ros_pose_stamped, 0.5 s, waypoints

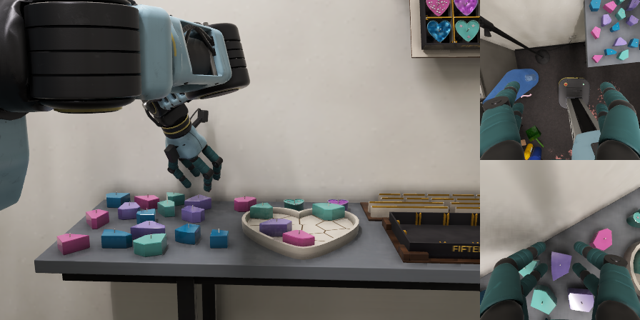R 693 -167 916, 45 -20 -87, -40 -92 0, 39, tips 19 -28 131, 19 28 131, -19 27 131, -19 -27 131. L 323 201 1214, 20 0 -98, 0 -100 0, 112, tips 19 66 131, 19 -66 131, -19 -66 131, -19 66 131. Base. Camera -357 -456 1197, 96 18 -22, 19 -98 -1
right_pose: {position: {x: 0.6934, y: -0.1675, z: 0.9155}, orientation: {x: 0.946, y: -0.197, z: 0.252, w: 0.055}}
right_gripper: {position: 0.0393}
right_thumb: {thumb_x: 0.0186, thumb_y: -0.0277, thumb_z: 0.1313}
right_index: {index_x: 0.0186, index_y: 0.0278, index_z: 0.1312}
right_middle: {middle_x: -0.0186, middle_y: 0.0273, middle_z: 0.1311}
right_ring: {ring_x: -0.0186, ring_y: -0.0271, ring_z: 0.1311}
left_pose: {position: {x: 0.3225, y: 0.2008, z: 1.2140}, orientation: {x: -0.995, y: 0.002, z: -0.099, w: 0.000}}
left_gripper: {position: 0.1117}
left_thumb: {thumb_x: 0.0186, thumb_y: 0.0661, thumb_z: 0.1310}
left_index: {index_x: 0.0186, index_y: -0.0661, index_z: 0.1310}
left_middle: {middle_x: -0.0186, middle_y: -0.0661, middle_z: 0.1310}
left_ring: {ring_x: -0.0186, ring_y: 0.0662, ring_z: 0.1310}
base: {forward: 0.0000, left: 0.0000, turn_left: 0.000}

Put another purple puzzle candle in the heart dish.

right_pose: {position: {x: 0.6915, y: -0.1687, z: 0.8898}, orientation: {x: 0.946, y: -0.197, z: 0.252, w: 0.055}}
right_gripper: {position: 0.0449}
right_thumb: {thumb_x: 0.0186, thumb_y: -0.0308, thumb_z: 0.1313}
right_index: {index_x: 0.0186, index_y: 0.0308, index_z: 0.1312}
right_middle: {middle_x: -0.0186, middle_y: 0.0303, middle_z: 0.1311}
right_ring: {ring_x: -0.0186, ring_y: -0.0311, ring_z: 0.1311}
left_pose: {position: {x: 0.3226, y: 0.2009, z: 1.2139}, orientation: {x: -0.995, y: 0.002, z: -0.099, w: 0.001}}
base: {forward: -0.0001, left: 0.0001, turn_left: 0.000}
